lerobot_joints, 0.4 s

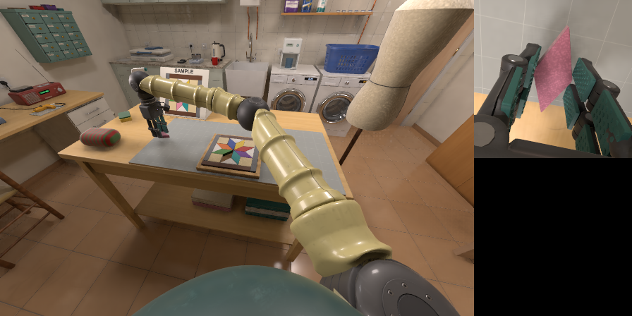R joints 96 11 93 61 -87 -96 0, 912 69 934, 0 0 -100, -78 63 0, 36. Torso joints 503. Base. Head -22 41. Camera 129 -31 1360, 70 -28 -66, -38 -93 0
{"j1.pos": 96.2, "j2.pos": 10.5, "j3.pos": 92.9, "j4.pos": 61.5, "j5.pos": -86.7, "j6.pos": -96.5, "j7.pos": 0.1, "grip.pos": 33, "t1.pos": 503.5, "forward.pos": 0.0, "left.pos": 0.0, "turn_left.pos": 0.0, "pan.pos": -22.2, "tilt.pos": 41.3}

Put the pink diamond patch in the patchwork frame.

{"j1.pos": 97.3, "j2.pos": 20.6, "j3.pos": 94.1, "j4.pos": 77.4, "j5.pos": -84.8, "j6.pos": -98.1, "j7.pos": -10.1, "grip.pos": 29, "t1.pos": 502.2, "forward.pos": -0.1, "left.pos": 0.0, "turn_left.pos": 0.0, "pan.pos": -22.2, "tilt.pos": 41.3}
